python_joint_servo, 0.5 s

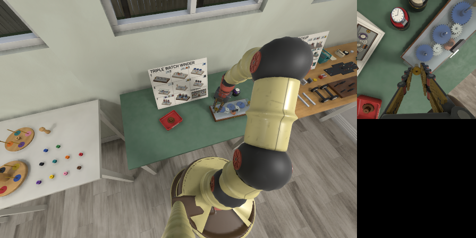R joints 15 11 37 96 0 35 -158, 529 -136 89, 0 0 -100, -60 -80 0, 23. Torso joints 254. Base. Camera 42 184 886, 47 -4 -88, -9 -100 0
arm.servo_j([0.267, 0.200, 0.645, 1.677, -0.001, 0.617, -2.761])
arm.gripper.move(0.023)
torso.move(0.254)
base.move(0.000, 0.000, 0.000)

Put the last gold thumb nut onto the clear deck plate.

arm.servo_j([0.268, 0.204, 0.647, 1.675, -0.001, 0.613, -2.762])
arm.gripper.move(0.018)
